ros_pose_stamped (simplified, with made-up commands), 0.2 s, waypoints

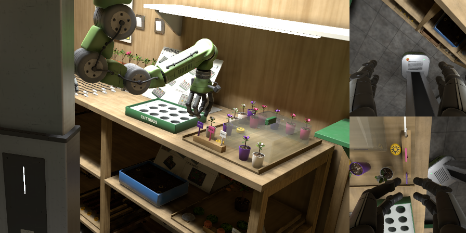R 312 -486 967, 0 0 -100, -81 59 0, 24, tips 18 -21 145, 18 20 145, -18 20 145, -18 -19 145. L 366 131 987, 0 0 -100, 0 -100 0, 126, tips 18 74 147, 18 -74 147, -18 -74 147, -18 74 147. Base. Camera -1182 -587 1473, 94 12 -33, 16 -98 8
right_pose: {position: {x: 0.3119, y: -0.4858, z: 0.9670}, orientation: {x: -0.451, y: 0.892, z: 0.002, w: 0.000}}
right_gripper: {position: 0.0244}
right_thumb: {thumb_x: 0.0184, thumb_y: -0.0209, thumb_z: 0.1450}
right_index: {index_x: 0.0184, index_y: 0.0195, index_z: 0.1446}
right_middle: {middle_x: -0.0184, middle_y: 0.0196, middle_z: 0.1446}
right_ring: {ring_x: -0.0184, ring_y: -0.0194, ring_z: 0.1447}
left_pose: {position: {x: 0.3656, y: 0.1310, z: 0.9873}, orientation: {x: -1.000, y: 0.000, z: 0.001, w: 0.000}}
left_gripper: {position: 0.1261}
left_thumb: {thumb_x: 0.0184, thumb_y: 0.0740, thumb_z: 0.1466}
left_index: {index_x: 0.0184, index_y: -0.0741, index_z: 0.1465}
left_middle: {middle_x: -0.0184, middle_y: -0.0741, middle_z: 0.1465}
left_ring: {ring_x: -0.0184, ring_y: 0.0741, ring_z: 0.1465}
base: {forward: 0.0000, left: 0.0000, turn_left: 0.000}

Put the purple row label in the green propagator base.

right_pose: {position: {x: 0.3106, y: -0.4909, z: 0.9563}, orientation: {x: -0.451, y: 0.893, z: 0.002, w: 0.000}}
right_gripper: {position: 0.0232}
right_thumb: {thumb_x: 0.0184, thumb_y: -0.0189, thumb_z: 0.1470}
right_index: {index_x: 0.0184, index_y: 0.0185, index_z: 0.1466}
right_middle: {middle_x: -0.0184, middle_y: 0.0185, middle_z: 0.1466}
right_ring: {ring_x: -0.0184, ring_y: -0.0184, ring_z: 0.1467}
left_pose: {position: {x: 0.3656, y: 0.1311, z: 0.9873}, orientation: {x: -1.000, y: 0.000, z: 0.001, w: 0.000}}
base: {forward: 0.0000, left: 0.0001, turn_left: 0.000}
